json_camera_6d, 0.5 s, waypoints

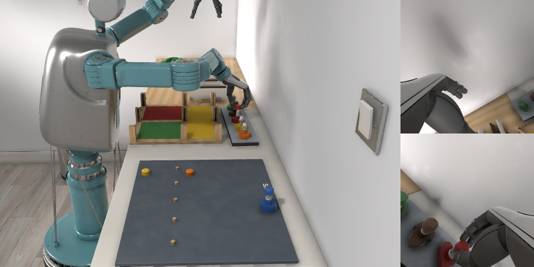R 153 -115 1628, 3 91 41, 100 -5 4, 19, tips 16 30 124, 21 64 126, 4 64 125. L 24 -499 1700, 0 91 41, -97 10 -23, 96, tips 15 12 123, 21 -106 124, 4 -106 125. Base. Camera 652, 0 -91 -41
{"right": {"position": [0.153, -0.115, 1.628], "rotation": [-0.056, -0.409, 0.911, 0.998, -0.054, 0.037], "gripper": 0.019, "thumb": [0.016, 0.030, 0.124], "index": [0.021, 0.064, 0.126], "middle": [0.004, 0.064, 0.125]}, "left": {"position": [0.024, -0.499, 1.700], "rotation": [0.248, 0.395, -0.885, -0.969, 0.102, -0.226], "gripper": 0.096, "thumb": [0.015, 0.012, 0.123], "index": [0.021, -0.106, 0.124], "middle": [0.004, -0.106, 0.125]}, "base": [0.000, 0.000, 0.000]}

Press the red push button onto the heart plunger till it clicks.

{"right": {"position": [0.154, -0.112, 1.630], "rotation": [-0.057, -0.408, 0.911, 0.998, -0.054, 0.038], "gripper": 0.004, "thumb": [0.017, 0.035, 0.123], "index": [0.021, 0.061, 0.125], "middle": [0.005, 0.063, 0.125]}, "left": {"position": [0.024, -0.499, 1.700], "rotation": [0.248, 0.395, -0.885, -0.969, 0.102, -0.226], "gripper": 0.096, "thumb": [0.015, 0.012, 0.123], "index": [0.021, -0.106, 0.124], "middle": [0.004, -0.106, 0.125]}, "base": [0.000, 0.000, 0.000]}
